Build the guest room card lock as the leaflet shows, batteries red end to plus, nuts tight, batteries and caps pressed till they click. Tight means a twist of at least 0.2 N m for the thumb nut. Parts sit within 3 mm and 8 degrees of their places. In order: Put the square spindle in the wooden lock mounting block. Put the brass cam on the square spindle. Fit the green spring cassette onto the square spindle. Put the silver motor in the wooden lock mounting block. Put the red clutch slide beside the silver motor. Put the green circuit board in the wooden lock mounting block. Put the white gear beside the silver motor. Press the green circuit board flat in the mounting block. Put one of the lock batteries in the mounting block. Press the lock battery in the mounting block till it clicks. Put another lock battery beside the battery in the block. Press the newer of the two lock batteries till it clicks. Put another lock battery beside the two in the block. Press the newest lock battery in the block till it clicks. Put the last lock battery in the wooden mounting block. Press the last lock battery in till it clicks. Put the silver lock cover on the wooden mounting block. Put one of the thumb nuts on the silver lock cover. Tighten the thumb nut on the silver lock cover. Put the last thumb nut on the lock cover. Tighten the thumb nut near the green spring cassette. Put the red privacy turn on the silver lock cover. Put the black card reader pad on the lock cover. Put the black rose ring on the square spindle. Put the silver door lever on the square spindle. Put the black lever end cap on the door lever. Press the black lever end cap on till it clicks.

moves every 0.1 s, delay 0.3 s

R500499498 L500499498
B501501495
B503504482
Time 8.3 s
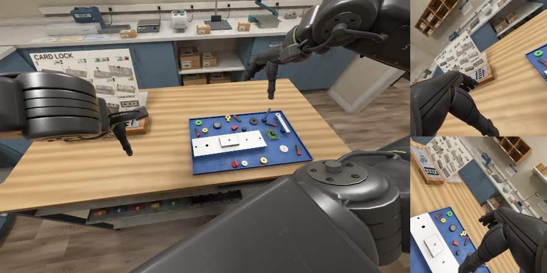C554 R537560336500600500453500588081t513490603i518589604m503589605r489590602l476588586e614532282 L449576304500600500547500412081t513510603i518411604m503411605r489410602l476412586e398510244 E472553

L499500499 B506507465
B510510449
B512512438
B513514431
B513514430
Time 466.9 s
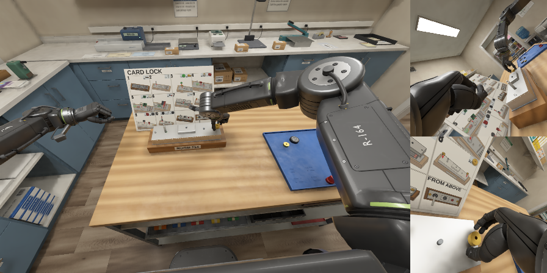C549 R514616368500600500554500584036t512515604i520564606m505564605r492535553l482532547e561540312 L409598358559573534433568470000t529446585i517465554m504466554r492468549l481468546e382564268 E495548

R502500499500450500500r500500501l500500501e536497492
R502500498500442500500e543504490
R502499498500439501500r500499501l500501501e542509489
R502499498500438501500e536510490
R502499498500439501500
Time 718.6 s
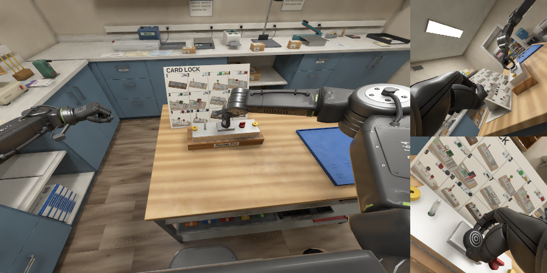C549 R524612368503600500492500600035t512514604i520562605m505562605r492536547l482535543e588549305 L409597358559573534433568470000t529446585i517465554m504466554r492468549l481468546e382564268 E495548

R501502498
R501503498
R501503499
hold
R500502499500499500500
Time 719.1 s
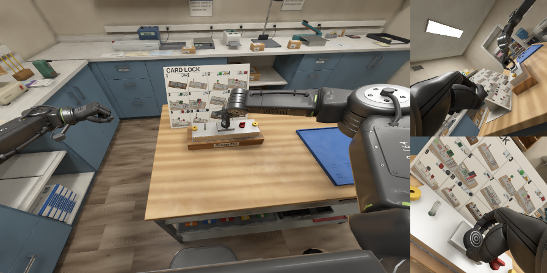C549 R524612368503600500492500600035t512514604i520562605m505563605r492536547l482535543e587549306 L409597358559573534433568470000t529446585i517465554m504466554r492468549l481468546e382564268 E495548

Rt503515497
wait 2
R500499498
R500497498
R500496498
R501496498
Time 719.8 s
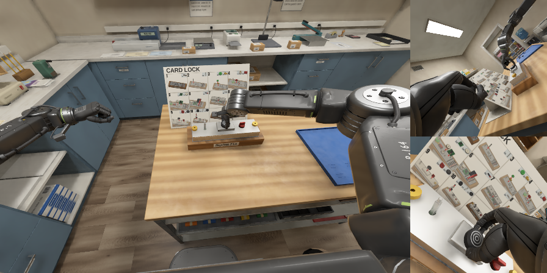C549 R523613368503600500491500600036t513514604i520562605m505563605r492536547l482535543e587550306 L409597358559573534433568470000t529446585i517465554m504466554r492468549l481468546e382564268 E495548

hold
R500497498
R500497498
hold
Rt501515498i499491498
hold
Rt500507499i499495499m500496499
Rt501500500i499500500m500499500
Rt500499500i500501500m500501500
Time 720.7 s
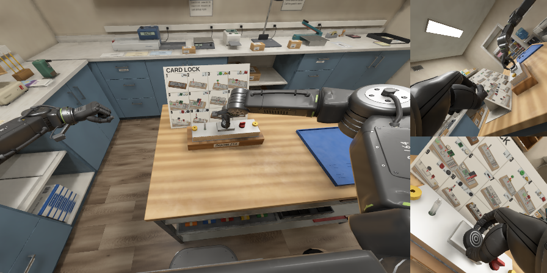C549 R524612368503600500491500600035t512515605i521562605m505563606r492536547l482535543e587549305 L409597357559573534433568470000t529446585i517465554m504466554r492468549l481468546e382564267 E495548

Rt500498500i500502500m500501500
Rt500498500i500502500m500502500
Rt500497500i500503500m500502500
Rt500493500i500508500m500508499r500500502l500500502
Rt500495500i500507500m500507499r500499503l500499503
Rm500504500r500498504l500499505
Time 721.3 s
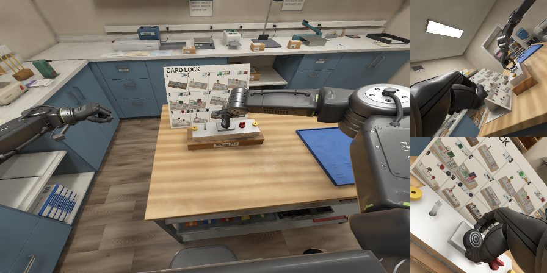C549 R523612368503600500491500600041t512512605i520565606m505566606r492536547l482535543e588549305 L409597358559573534433568470000t529446585i517465554m504466554r492468549l481468546e382564268 E495548

Rm500501500r500499505l500499504
hold
hold
R501493499t500497500i500502500m500502500r500500502l501499502
R500488499
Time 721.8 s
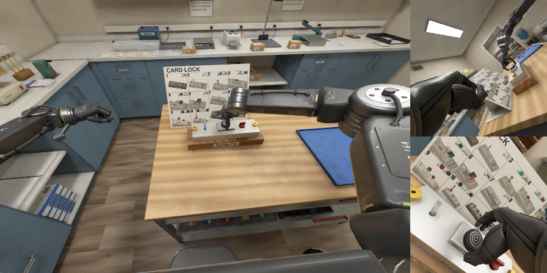C549 R523612368503600500491500600053t512507605i520572606m505572606r492534553l482533548e588549305 L409597358559573534433568470000t529446585i517465554m504466554r492468549l481468546e382564268 E495548

R500483499e498490500
R503482499
R516481498500502501500
R531482497500503502500
R543482497500504503500
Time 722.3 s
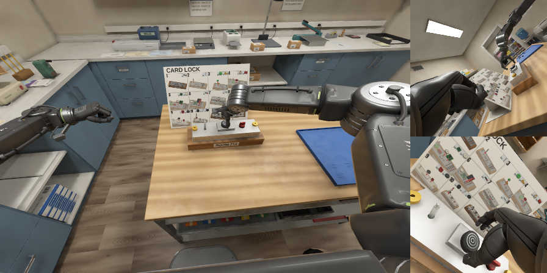C549 R523608368503600500491500600058t512504605i520574606m505574606r492534555l483532550e588548305 L409597358559573534433568470000t529446585i517465554m504466554r492468549l481468546e382564268 E495548

R549483497500505503500
R554490498500507502500e532498476
R557497498500508501500e530500476
R561503499500509500500
R563506499500510500500
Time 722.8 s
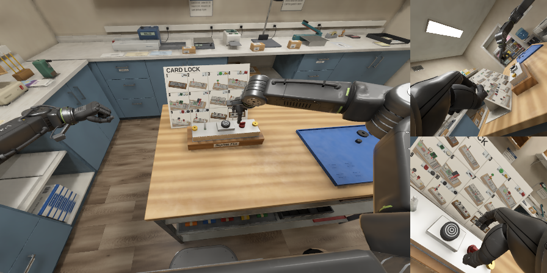C549 R536601368500600500496500600058t512504605i520574606m505574606r492534555l483532550e596545299 L409597358559573534433568470000t529446585i517465554m504466554r492468549l481468546e382564268 E495548

R564508499500510500500
R565509499500510500500
R564508498500510500500
R562507498500510499500e517505478
R562507497500510499500e515503479
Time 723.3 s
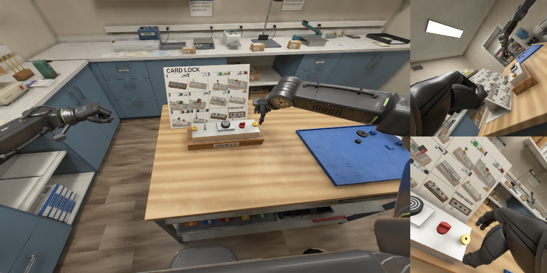C549 R561603367499600500508500600058t512504605i520574606m505574605r492534555l483532550e609547289 L409597358559573534433568470000t529446585i517465554m504466554r492468549l481468546e382564268 E495548

R562506497500510500500
R564505498500510500500
R565505499500509500500
R563507500500509499500
R559510500500508499500
